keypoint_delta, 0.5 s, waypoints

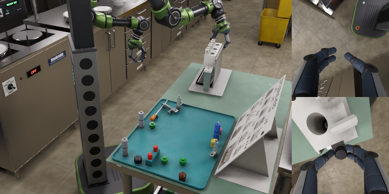R 420 716 1757, -3 100 0, -76 -2 65, 28, tips 0 -23 145, 12 19 147, -12 24 146. L -48 862 1908, 18 98 7, -93 19 -33, 20, tips 0 19 145, 12 -18 147, -12 -18 147. Base. Camera 1772, 0 51 86, 100 0 0

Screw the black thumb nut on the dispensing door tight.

R500500501508499517499500484t500501500i500500499m500500500 L500500500496501499504499502t500500500i500500500m500500500 B500500500
